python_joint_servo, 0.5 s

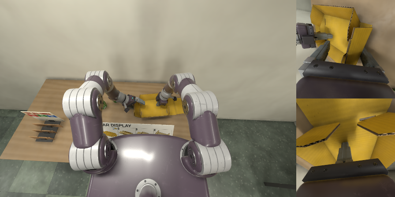R joints -9 67 36 55 35 26 -121, 478 -68 18, -2 25 -97, -99 -12 -1, 0. L joints 6 51 55 61 75 42 -69, 438 87 75, 8 -64 -77, -10 76 -64, 94. Torso joints 855. Base. Camera 7 2 915, 51 1 -86, 3 -100 0
right.servo_j([-0.153, 1.173, 0.620, 0.961, 0.620, 0.447, -2.108])
right.gripper.move(0.000)
left.servo_j([0.110, 0.892, 0.954, 1.063, 1.313, 0.726, -1.212])
left.gripper.move(0.094)
torso.move(0.855)
base.move(0.000, 0.000, 0.000)

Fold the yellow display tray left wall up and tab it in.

right.servo_j([-0.153, 1.203, 0.616, 0.936, 0.632, 0.450, -2.120])
left.servo_j([0.040, 0.840, 0.966, 1.088, 1.359, 0.715, -1.184])
torso.move(0.854)
